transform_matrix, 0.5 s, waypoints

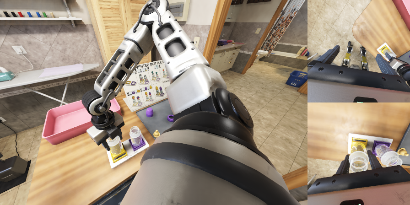R 331 -207 113, 0 0 -100, -18 -98 0, 50. L 401 43 305, 0 0 -100, 0 -100 0, 110. Base. Head -63 39. Camera 79 -77 507, 36 -70 -62, -89 -45 0
right matrix: 0.985 -0.175 -0.001 0.331 -0.175 -0.985 0.004 -0.207 -0.002 -0.004 -1.000 0.113; gripper: 0.050
left matrix: 1.000 0.001 0.002 0.401 0.001 -1.000 -0.001 0.043 0.002 0.001 -1.000 0.305; gripper: 0.110
base: 0.000 0.000 0.000
head: -1.099 0.674

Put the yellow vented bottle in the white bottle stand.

right matrix: 0.984 -0.176 -0.002 0.335 -0.176 -0.984 0.004 -0.207 -0.003 -0.004 -1.000 0.089; gripper: 0.039
left matrix: 1.000 0.002 0.001 0.401 0.002 -1.000 -0.001 0.043 0.001 0.001 -1.000 0.304
